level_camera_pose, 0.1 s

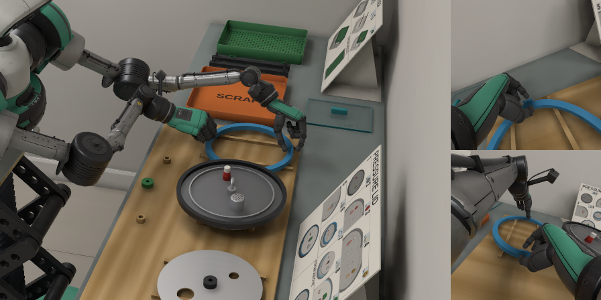R 16 1098 1749, 41 85 33, 90 -31 -31, 8, tips 15 30 124, 15 63 125, 6 44 75, -10 40 66, -22 39 60. L 248 1097 1711, 11 93 -36, -98 17 12, 9, tips 15 -29 124, 16 -63 125, 6 -43 74, -10 -40 66, -21 -39 59. Base. Camera 1149, 3 55 84, 100 -6 0
R504774687541585533590469469008t500500500i500500500m500500500r500500500l500500500 L562774678511593464402517512009t500500500i500500500m500500500r500500500l500500500 B500500500

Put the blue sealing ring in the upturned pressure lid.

Rt500500501i500501500r500500501l501500500 Lt499498501i499499501m500499501r500500501
